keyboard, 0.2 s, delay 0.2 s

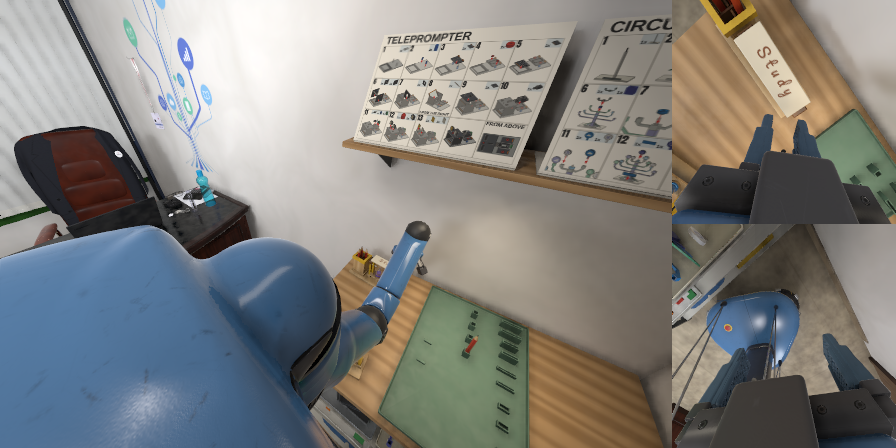R 278 762 -176, 0 100 0, 50 0 -87, 94. L 253 642 625, -2 96 28, 100 0 9, 28. Base. Head 60 35. Camera 1610, 0 57 82, 100 0 0

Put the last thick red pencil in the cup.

L> d29 f1 s38 k1 e4
